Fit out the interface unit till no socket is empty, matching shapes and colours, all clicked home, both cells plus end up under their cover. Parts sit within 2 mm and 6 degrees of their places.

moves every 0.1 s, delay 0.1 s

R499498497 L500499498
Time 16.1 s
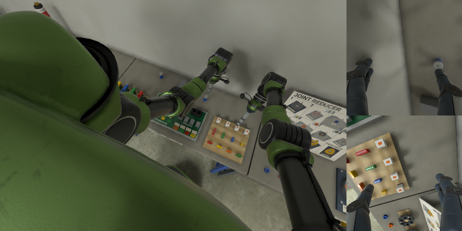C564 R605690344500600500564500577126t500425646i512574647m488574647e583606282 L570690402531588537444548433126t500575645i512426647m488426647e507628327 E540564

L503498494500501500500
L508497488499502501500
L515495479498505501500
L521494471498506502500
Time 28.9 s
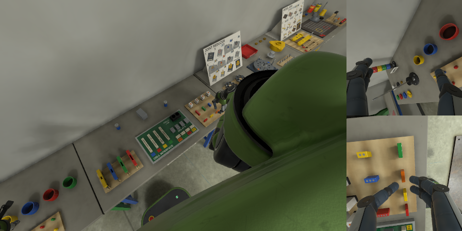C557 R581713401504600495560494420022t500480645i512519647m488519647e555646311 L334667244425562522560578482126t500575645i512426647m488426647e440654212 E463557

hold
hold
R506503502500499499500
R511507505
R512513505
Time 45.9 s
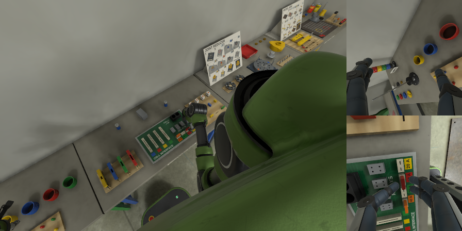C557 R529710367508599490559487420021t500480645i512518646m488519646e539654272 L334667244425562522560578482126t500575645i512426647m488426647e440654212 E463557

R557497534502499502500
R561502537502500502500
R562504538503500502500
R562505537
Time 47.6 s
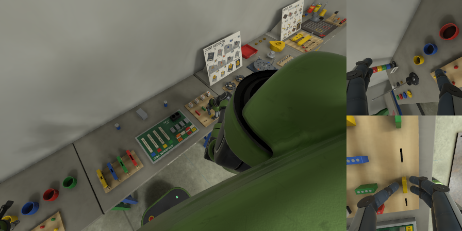C557 R571721393504600495561493421022t500480645i512519646m488519646e549649303 L334667244425562522560578482126t500575645i512426647m488426647e440654212 E463557

hold
hold
R499498498
hold
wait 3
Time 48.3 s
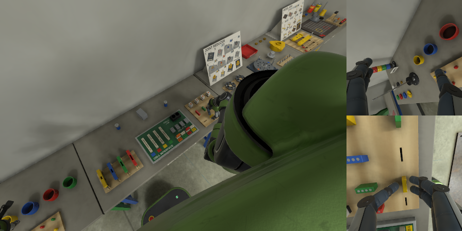C557 R571720393504600495561493421022t500480645i512519646m488519646e549650302 L334667244425562522560578482126t500575645i512426647m488426647e440654212 E463557

R501500499t500504500i500496500m500495500
hold
R501500500t500504500i500496500
Rt500504500i500495500m500495500
Rt500504500m500495500
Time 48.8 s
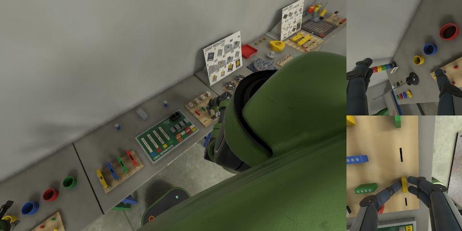C557 R571720393504600495561493421013t500484645i512515646m488514646e549650302 L334667244425562522560578482126t500575645i512426647m488426647e440654212 E463557

Rt500504500i500495500m500495500
Rt500504500i500495500m500495500
R500498499t500501500i500499500m500499500
R499489498t500510495i500493496m500492496
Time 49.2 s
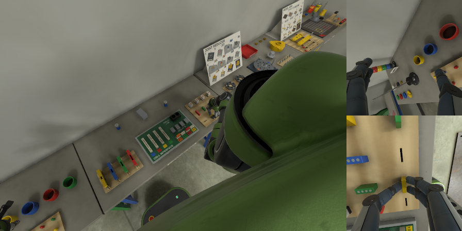C557 R571720393504600495561493421006t500487646i512511647m488510647e549650303 L334667244425562522560578482126t500575645i512426647m488426647e440654212 E463557

R496479496t500521489i500485492m500484492
R482472488t500527483i500479489m500478488
R466472479499500499500t500526485
R451478470i500479490
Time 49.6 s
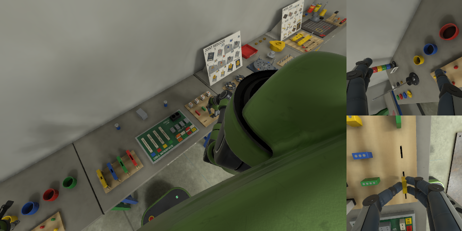C557 R568714392504600495561494421003t500490644i512510646m488510646e548650300 L334667244425562522560578482126t500575645i512426647m488426647e440654211 E463557

R443484464498500498500t500524486
R440488462497500498500
R440490462
R445495465497500499500
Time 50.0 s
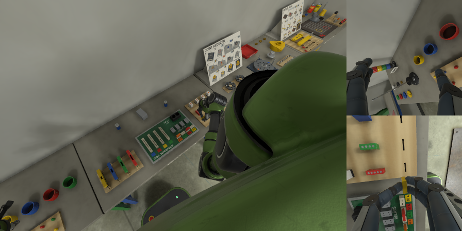C557 R550709381507600493561490421003t500490644i512510646m488510646e542653288 L334667244425562522560578482126t500575645i512426647m488426647e440654212 E463557

R453501470
R467509480
R481514489
R492513495
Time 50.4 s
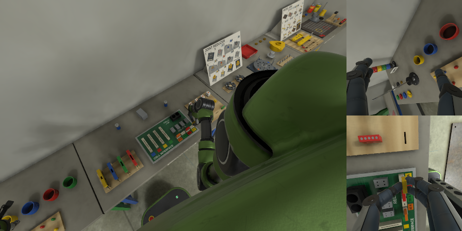C557 R536710372508599491561488421003t500490644i512510646m488510646e539654278 L334667244425562522560578482126t500575645i512426647m488426647e440654212 E463557

hold
hold
hold
hold
hold
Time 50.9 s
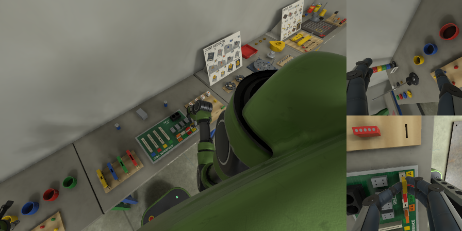C557 R534712372507599491561488421003t500490644i512510646m488510646e539654277 L334667244425562522560578482126t500575645i512426647m488426647e440654212 E463557

hold
hold
R501500500
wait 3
R500501499
R500502499500499500500
Rt500523487i500478489m500477488
hold
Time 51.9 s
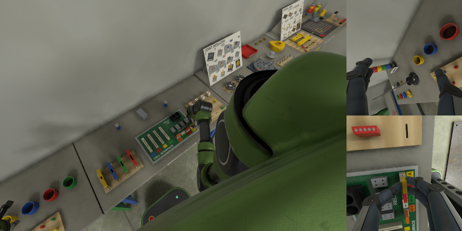C557 R534713372507599491561488422003t500490644i512510646m488510646e539654277 L334667244425562522560578482126t500575645i512426647m488426647e440654212 E463557

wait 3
R501503500
R501505500
R500505500
hold
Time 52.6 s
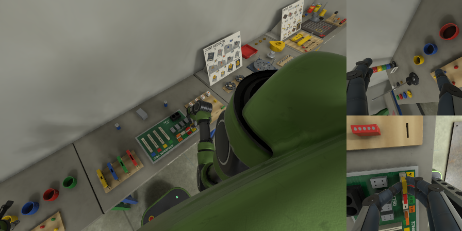C557 R534714372507599490561488422003t500490644i512510646m488509646e539654277 L334667244425562522560578482126t500575645i512426647m488426647e440654212 E463557

hold
hold
hold
R501504499
R501508499
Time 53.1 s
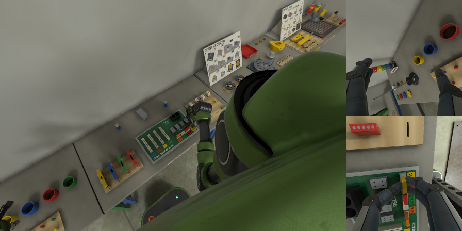C557 R534715372507599491561488422003t500490644i512510646m488510646e539654277 L334667244425562522560578482126t500575645i512426647m488426647e440654212 E463557

R501511499
R501512500
R501511500
R501508500
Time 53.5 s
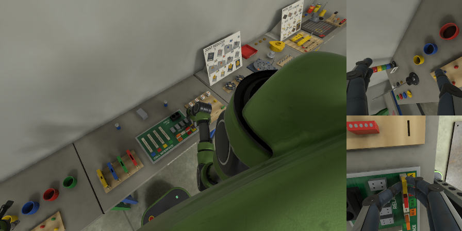C557 R534717372507599491561488422003t500490644i512510646m488510646e539654278 L334667244425562522560578482126t500575645i512426647m488426647e440654212 E463557

R500502499
R500499500
R500498500
hold
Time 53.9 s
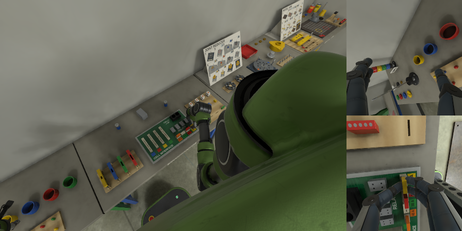C557 R534717372507599491561488422003t500490644i512510646m488510646e539654278 L334667244425562522560578482126t500575645i512426647m488426647e440654212 E463557

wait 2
Rt500512495i500488495m500488495
Rt500501500i500499500m500499500
Rt500499500i500501500m500501500
Rt500498500i500502500m500502500
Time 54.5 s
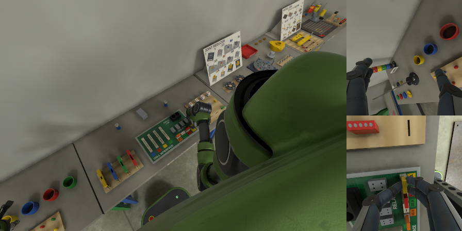C557 R534717372507599490561488422005t500489644i512511646m488511647e539654277 L334667244425562522560578482126t500575645i512426647m488426647e440654212 E463557

R501500499t500497499i500503499m500503499
R501498499t500493500i500506499m500507499
R501489499t500494501i500506500m500507500
R503478501t500495501m500505500
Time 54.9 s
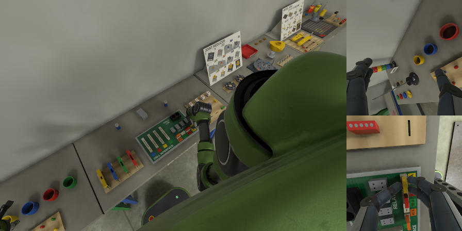C557 R534717372507599491561488422013t500485644i512515646m488515646e539654277 L334667244425562522560578482126t500575645i512426647m488426647e440654212 E463557

R515473509i500502501
R530475519501500500500
R545485529501500501500
R554495534
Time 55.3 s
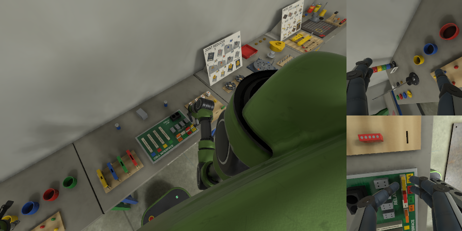C557 R538710375507599491561488422022t500481645i512519647m488519646e539654280 L334667244425562522560578482126t500575645i512426647m488426647e440654212 E463557

R558501536501500501500
R559503536501500501500
R559503536502501501500
R558503537
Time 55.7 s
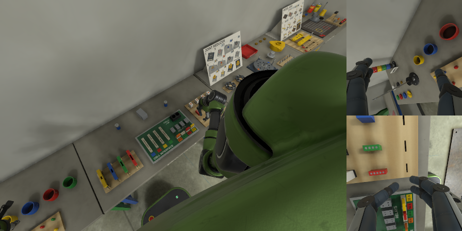C557 R555709385506599492562490422022t500481645i512519647m488520646e543653292 L334667244425562522560578482126t500575645i512426647m488426647e440654212 E463557

R558503537
R558503537502500500500
R558504538
R557505537502500501500
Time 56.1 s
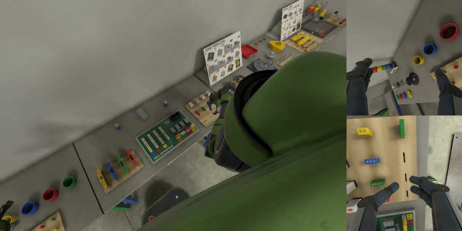C557 R574710398505600493561492421022t500481645i512519647m488520646e551648307 L334667244425562522560578482126t500575645i512426647m488426647e440654212 E463557

R552509534
R545513528
R530519517
R516523508
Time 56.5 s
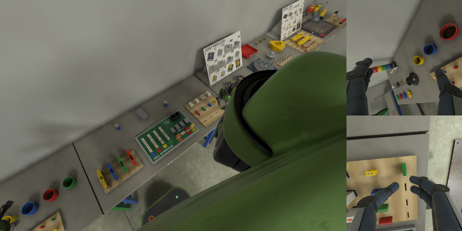C557 R591713409503600494561493421022t500481645i512519647m488520646e562637323 L334667244425562522560578482126t500575645i512426647m488426647e440654211 E463557

R505520501
R501512499
R500505498
hold
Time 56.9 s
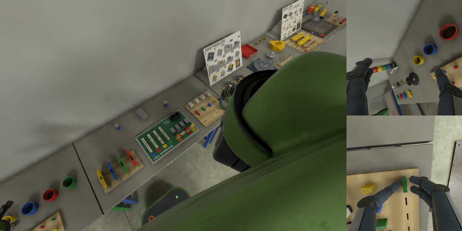C557 R595720411504600494561493421022t500481645i512519647m488520646e567632329 L333667244425562522560578482126t500575645i512426647m488426647e440654211 E463557

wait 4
R499498499
hold
R499498498
hold
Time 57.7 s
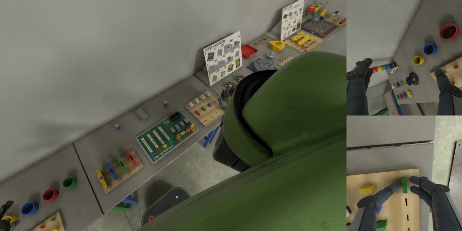C557 R595720412504600495561493421022t500481645i512519647m488520646e567632329 L334667244425562522560578482126t500575645i512426647m488426647e440654211 E463557

hold
hold
Rt500503501i500495500m500497501
Rt500504501m500496501
Rt500504500i500494500m500495500
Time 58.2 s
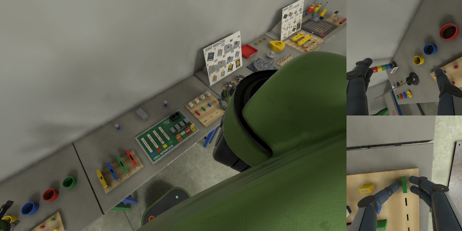C557 R595720411504600495561493421019t500482645i512517647m488519647e567632329 L334667244425562522560578482126t500575645i512426647m488426647e440654211 E463557

Rt500506500i500494500m500494500
Rt500506500i500494500m500494500
Rt500505500i500494500m500494500
Rt500501500i500494500m500494500
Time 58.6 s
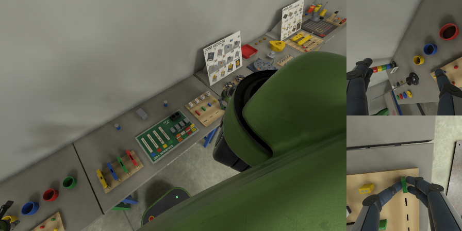C557 R595720411504600495561493421007t500488646i512511647m488513647e567632329 L334667244425562522560578482126t500575645i512426647m488426647e440654211 E463557

R500498498t500511495i500491496m500491496
R499489498t500521488i500484491m500484492
R497480497t500529482i500478487m500479488
R485473488
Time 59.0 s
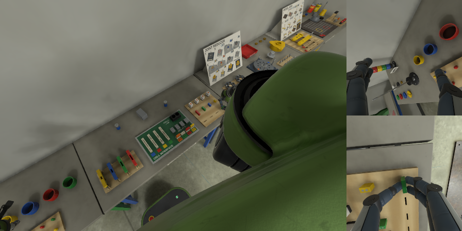C557 R595719411504600495561493421003t500490645i512509647m488510647e566632328 L334667244425562522560578482126t500575645i512426647m488426647e440654211 E463557

R471472478t500526485i500477488
R456477467m500478489
R448482462499500499500
R443486460
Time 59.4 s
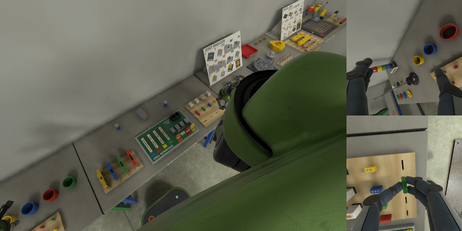C557 R586711405504600495561494421003t500490644i512509647m488510646e559641318 L333667244425562522560578482126t500575645i512426647m488426647e440654211 E463557

R441488459
R441489459
R442489459498500500500
R442489459
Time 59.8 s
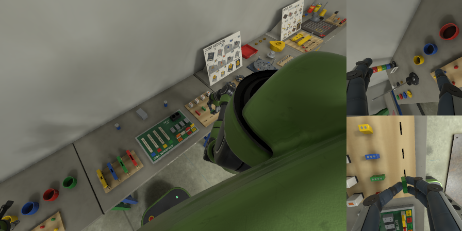C557 R567707392505600494561492421003t500490644i512509647m488510646e548650302 L334667244425562522560578482126t500575645i512426647m488426647e440654212 E463557

R442489459498500499500
R442490459
R443491459
R443494460499500500500
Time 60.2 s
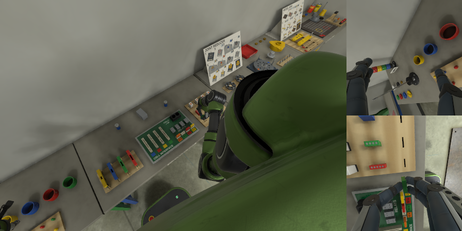C557 R548704380507600493561490421003t500490644i512509647m488510646e541654287 L334667244425562522560578482126t500575645i512426647m488426647e440654212 E463557

R442498460498500500500
R443501461
R445504462
R455512468
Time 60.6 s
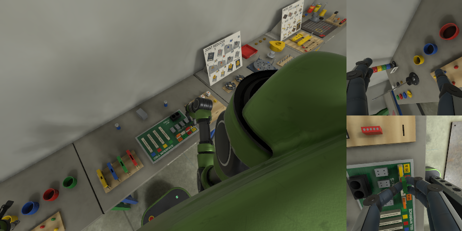C557 R530703367507599491561489421003t500490644i512509647m488510646e539654274 L334667244425562522560578482126t500575645i512426647m488426647e440654212 E463557

R466520476
R480525485
R491524492
R498516496
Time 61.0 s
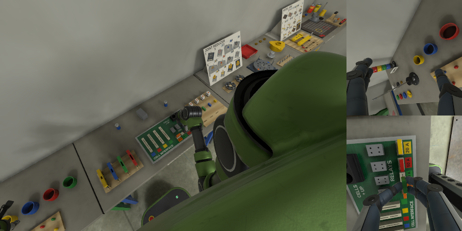C557 R519709360507599491561488421003t500490644i512509647m488510646e540654267 L334667244425562522560578482126t500575645i512426647m488426647e440654212 E463557

R500509498
hold
hold
hold
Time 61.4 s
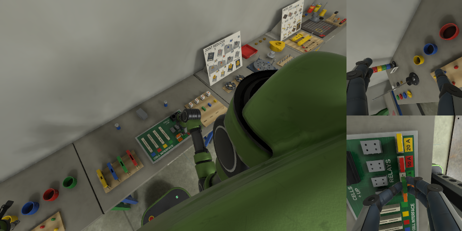C557 R518713359507599491561489421003t500490644i512509647m488510646e540654266 L334667244425562522560578482126t500575645i512426647m488426647e440654212 E463557

hold
R501499500
R502499500
R502499501
Rt500525486i500476487m500478488
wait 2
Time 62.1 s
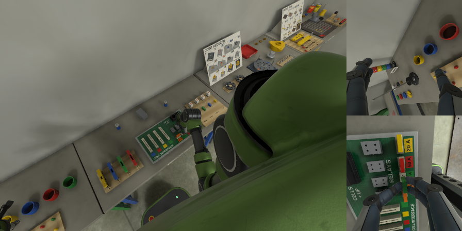C557 R519712360507599491561489421003t500490644i512509647m488510646e540654266 L334667244425562522560578482126t500575645i512426647m488426647e440654212 E463557

R501501499499503499500
R501502499499505499500
hold
hold
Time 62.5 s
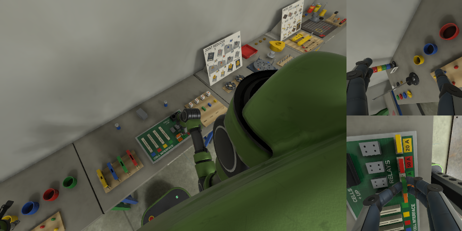C557 R519713360507599490558488420003t500490644i512509647m488510646e540654266 L334667244425562522560578482126t500575645i512426647m488426647e440654212 E463557

R501500500
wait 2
R500503499
R500506499
R500506499
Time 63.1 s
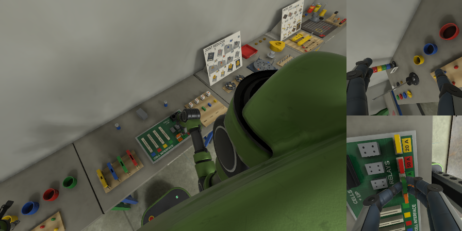C557 R519714360507599490557487419003t500490644i512509647m488510646e540654266 L334667244425562522560578482126t500575645i512426647m488426647e440654212 E463557

hold
hold
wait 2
R501505499
R501509499
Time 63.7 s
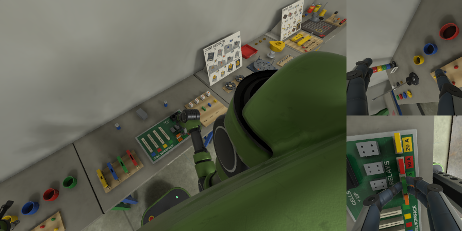C557 R518715360507599490557487419003t500490644i512509647m488510646e540654266 L334667244425562522560578482126t500575645i512426647m488426647e440654212 E463557

R501512499t500524487
R501512499
R501511499
hold
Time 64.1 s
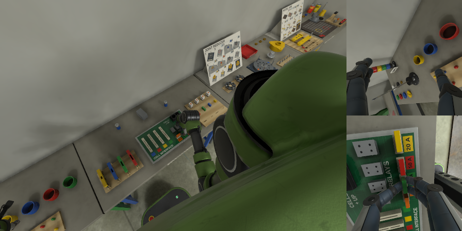C557 R518717360507599490557488419003t500491644i512509646m488511646e540654267 L334668244425562522560578482126t500575645i512426647m488426647e440654212 E463557

R502503499
R502500499
R502499499
hold
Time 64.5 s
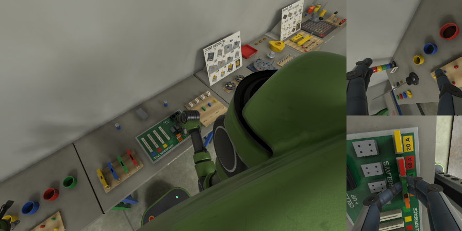C557 R518717360507599490557488419003t500490644i512509646m488510646e540654267 L334668244425562522560578482126t500575645i512426647m488426647e440654212 E463557

hold
hold
Rt500518491i500481490m500483492
Rt500506498i500493498m500494498
Rt500499500i500501500m500501500
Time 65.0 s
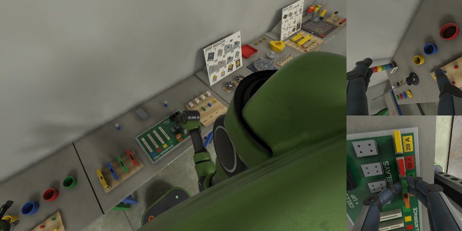C557 R519717360507599490557488419004t500489645i512510647m488511646e541654266 L334667244425562522560578482126t500575645i512426647m488426647e440654212 E463557

R501500500t500498500i500502500m500502500
Rt500498500i500503500m500503500
R501498500t500497500i500504500m500504500
R501487499t500493500i500507500m500506500
R498475498
R485469490500496500500
